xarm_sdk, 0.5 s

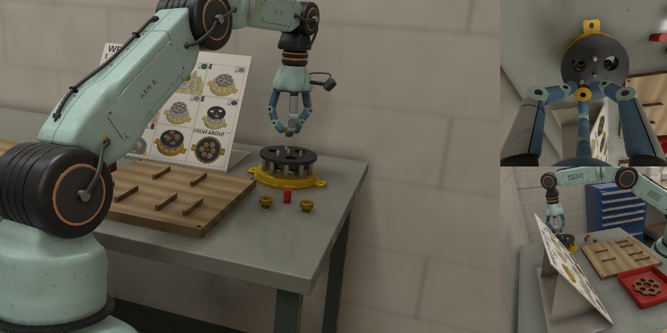R 508 -364 117, -1 0 -100, -52 85 0, 22, tips 0 -20 146, 16 9 146, -17 10 146. Base. Camera -703 -244 409, 95 -3 -31, -1 -100 6
arm.set_servo_cartesian([507.5, -363.5, 117.3, 179.9, -0.3, -148.6])
arm.set_gripper_position(134)
arm.move_thumb(0.0, -19.6, 145.5)
arm.move_index(16.1, 8.9, 145.7)
arm.move_middle(-17.0, 9.5, 145.6)
base.move(0.0, 0.0, 0.0)

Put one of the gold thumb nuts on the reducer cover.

arm.set_servo_cartesian([513.0, -361.5, 104.9, 180.1, -0.2, -146.8])
arm.set_gripper_position(47)
arm.move_thumb(0.0, -9.7, 141.1)
arm.move_index(2.0, 0.8, 138.5)
arm.move_middle(-3.3, 1.9, 138.8)
base.move(-0.1, -0.1, 0.0)
